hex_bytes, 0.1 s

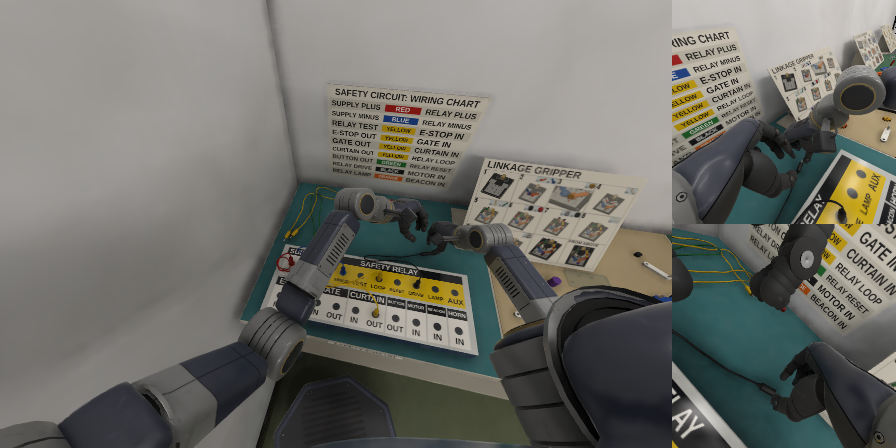R 307 661 428, -8 100 -1, -9 0 100, 12, tips 15 28 124, 15 66 126, 6 44 74, -10 40 66, -21 39 60. L 214 525 387, 46 87 -18, -63 17 -76, 24, tips 15 -28 124, 24 -67 125, 6 -67 126, -10 -41 66, -21 -39 59. Base. Head -11 52. Camera 707, 0 78 62, 100 0 0

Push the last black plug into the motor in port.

7FD80282B800800800E118008008008008008008008008008008008008008008007E97DF7E983B848723BFD800800800800800800800800800800800800800800800800800800800800
